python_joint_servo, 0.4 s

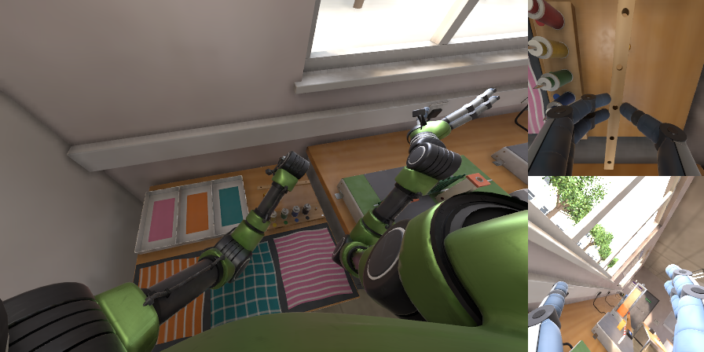R joints 48 13 136 15 -71 30, 463 -636 487, 49 -79 36, -68 -10 72, 126, tips 0 -75 146, 12 74 147, -12 74 147. L joints -48 27 90 -27 -86 -140, 508 -177 117, 0 -1 -100, 100 -4 0, 11, tips 0 13 144, 12 -15 145, -12 -15 145. Torso joints 599. Base. Head -10 55. Camera 104 -15 791, 56 -10 -82, -17 -98 0
right.servo_j([0.832, 0.235, 2.378, 0.256, -1.245, 0.515])
right.gripper.move(0.126)
right.move_thumb(0.000, -0.075, 0.146)
right.move_index(0.012, 0.074, 0.147)
right.move_middle(-0.012, 0.074, 0.147)
left.servo_j([-0.835, 0.474, 1.563, -0.476, -1.504, -2.445])
left.gripper.move(0.011)
left.move_thumb(0.000, 0.013, 0.144)
left.move_index(0.012, -0.015, 0.145)
left.move_middle(-0.012, -0.015, 0.145)
torso.move(0.599)
base.move(0.000, 0.000, 0.000)
head.move(-0.174, 0.961)

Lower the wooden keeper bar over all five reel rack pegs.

left.servo_j([-0.929, 0.387, 1.760, -0.563, -1.679, -2.377])
left.gripper.move(0.000)
left.move_thumb(0.000, 0.006, 0.141)
left.move_index(0.012, -0.008, 0.143)
left.move_middle(-0.012, -0.009, 0.143)
